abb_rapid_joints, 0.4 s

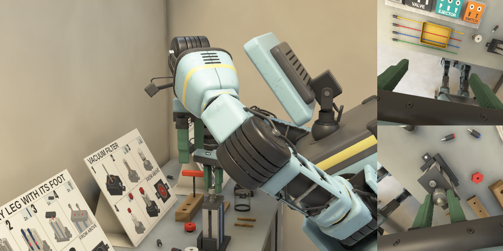R joints 130 28 -77 109 -78 103 -163, 448 -91 180, 1 0 -100, 91 -42 1, 25. L joints 170 48 -94 97 128 -115 57, 411 264 385, 0 0 -100, 0 -100 0, 110. Torso joints 331. Base. Camera 110 1341 679, 27 -94 -21, -96 -27 -2
T_ROB_R: MoveAbsJ [129.7,28.2,-76.8,109.0,-78.5,103.3,-162.6], vmax, fine, tool0;
T_ROB_R: g_MoveTo 25.3;
T_ROB_L: MoveAbsJ [169.8,47.6,-94.1,97.0,128.1,-115.4,57.1], vmax, fine, tool0;
T_ROB_L: g_MoveTo 110.0;
Set_torso [331.3];
Set_base [0.0,0.0,0.0];

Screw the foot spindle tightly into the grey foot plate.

T_ROB_R: MoveAbsJ [130.5,28.3,-78.0,109.0,-78.1,102.5,-139.1], vmax, fine, tool0;
T_ROB_R: g_MoveTo 0.0;
Set_base [-0.2,-0.1,0.0];
